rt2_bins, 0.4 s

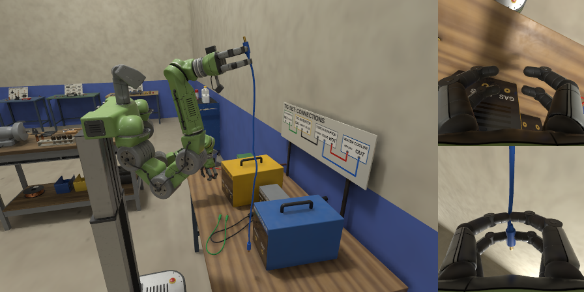R 480 -434 879, 84 -50 21, 50 86 3, 0, tips 18 -9 132, 18 5 131, -18 12 129, -18 -14 130. L 443 217 137, 0 1 -100, -34 94 0, 37, tips 19 26 131, 18 -27 130, -18 -26 131, -18 26 131. Base. Camera 220 -1161 877, 20 92 -35, 98 -22 -2

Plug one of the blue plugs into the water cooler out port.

0 128 128 128 128 128 128 255 128 128 128 128 128 128 128 128 128 128 128 128 128 128 128 128 128 128 181 128 128 128 128 128 128 128 128 128 128 128 128 130 114 128
